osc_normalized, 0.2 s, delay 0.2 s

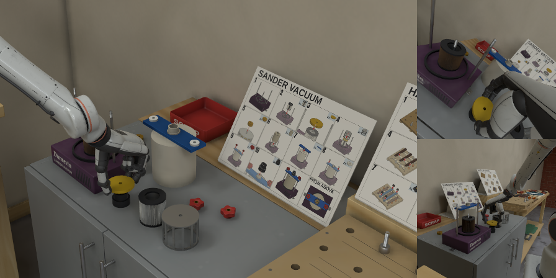R 414 -346 71, -1 1 -100, 99 -11 -1, 64, tips 22 22 177, 34 107 178, 9 109 178, -14 61 79, -31 60 72. Base. Camera -686 -1413 1114, 70 50 -51, 59 -81 1

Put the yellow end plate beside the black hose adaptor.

[0.000, 0.000, -0.029, 0.000, 0.000, 0.000, 0.27, 0.000, 0.000, 0.000, 0.000, 0.000, 0.000, 0.000, 0.000, 0.000, 0.000, 0.000, 0.000, 0.000, 0.000, 0.000, 0.000, 0.000, 0.000]
